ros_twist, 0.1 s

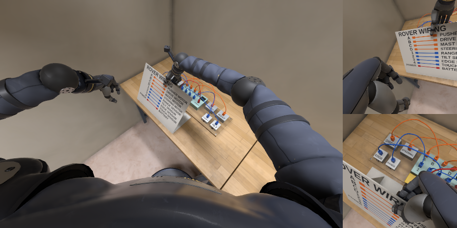R 663 85 1000, -17 62 -76, 76 -41 -51, 0, tips 15 38 125, 20 54 126, 2 51 125, -13 48 122, -27 50 109. L 430 271 1134, 0 -9 -100, -100 0 0, 18, tips 15 -24 124, 15 -70 126, 6 -44 74, -10 -40 66, -21 -39 59. Base. Camera 117 6 1541, 51 4 -86, 8 -100 0

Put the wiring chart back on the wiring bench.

right_twist: {linear: {x: 0.000, y: 0.000, z: 0.000}, angular: {x: 0.00, y: 0.00, z: 0.00}}
right_gripper: {position: 0.004}
right_thumb: {thumb_x: -0.001, thumb_y: -0.016, thumb_z: -0.002}
right_index: {index_x: 0.000, index_y: 0.015, index_z: -0.001}
right_middle: {middle_x: -0.001, middle_y: 0.013, middle_z: -0.004}
right_ring: {ring_x: 0.000, ring_y: 0.018, ring_z: 0.003}
right_little: {little_x: 0.000, little_y: 0.017, little_z: 0.000}
left_twist: {linear: {x: 0.000, y: 0.000, z: 0.000}, angular: {x: 0.00, y: 0.00, z: 0.00}}
left_gripper: {position: 0.018}
left_thumb: {thumb_x: 0.000, thumb_y: 0.000, thumb_z: 0.000}
left_index: {index_x: 0.000, index_y: 0.000, index_z: 0.000}
left_middle: {middle_x: 0.000, middle_y: 0.000, middle_z: 0.000}
left_ring: {ring_x: 0.000, ring_y: 0.000, ring_z: 0.000}
left_little: {little_x: 0.000, little_y: 0.000, little_z: 0.000}
cmd_vel: {linear: {x: 0.000, y: 0.000}, angular: {z: 0.00}}
